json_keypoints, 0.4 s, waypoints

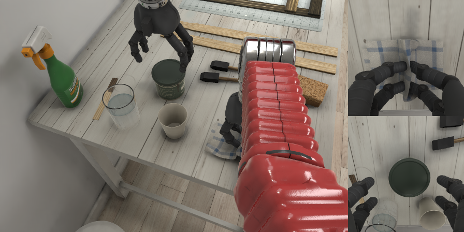R 727 -217 123, 0 0 -100, -100 0 0, 97, tips 18 -57 147, 18 56 147, -18 57 147, -18 -57 147. L 496 -113 36, 0 0 -100, -100 5 0, 0, tips 19 9 144, 18 -5 142, -18 -7 143, -18 7 143. Camera 495 198 561, 27 -50 -82, -93 -37 -8
{"right": {"points": [727.7, -216.5, 243.1, 786.0, -216.7, 123.0, 668.9, -216.8, 123.3], "thumb": [18.4, -56.8, 147.1], "index": [18.4, 56.2, 147.0], "middle": [-18.4, 57.0, 147.0], "ring": [-18.4, -56.9, 147.0]}, "left": {"points": [496.3, -112.6, 155.6, 486.3, -112.2, 35.6, 506.2, -113.1, 35.6], "thumb": [18.6, 8.9, 143.8], "index": [18.4, -5.4, 142.1], "middle": [-18.4, -6.8, 142.9], "ring": [-18.4, 7.3, 143.4]}}

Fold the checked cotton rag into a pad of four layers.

{"right": {"points": [727.0, -216.4, 243.5, 785.4, -216.6, 123.4, 667.9, -216.7, 123.6], "thumb": [18.4, -57.0, 147.1], "index": [18.4, 56.6, 147.0], "middle": [-18.4, 57.4, 147.0], "ring": [-18.4, -57.3, 146.9]}, "left": {"points": [496.5, -113.9, 177.2, 486.5, -113.4, 57.2, 506.5, -114.1, 57.2], "thumb": [18.5, -18.0, 126.8], "index": [18.4, 28.7, 117.9], "middle": [-18.4, 28.9, 116.9], "ring": [-18.4, -29.1, 116.1]}}
